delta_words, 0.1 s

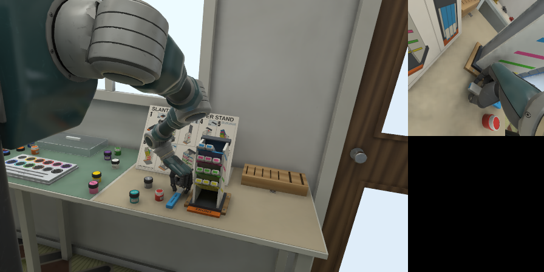R -49 526 908, -2 100 -7, 96 0 -28, 18, tips 15 24 124, 15 70 126, 6 44 74, -10 40 66, -21 39 60. Base. Camera 542, 3 32 95, 100 -8 0

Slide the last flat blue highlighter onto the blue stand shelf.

R right 0 tipaway 0 close 1t500501500i500498500m499500500r499500500l500500500 B500500500
